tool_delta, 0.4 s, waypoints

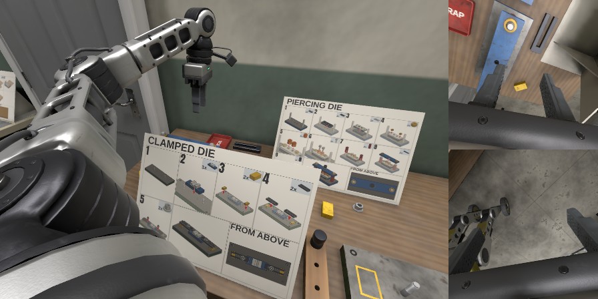R 493 151 -286, 0 100 0, 62 0 -79, 110. L -75 233 555, -7 100 -5, -19 -7 -98, 48. Base. Head 52 36. Camera 520, 0 58 81, 100 0 0

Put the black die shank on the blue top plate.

R500500500 L554535450495496486500 B500500500 E500500
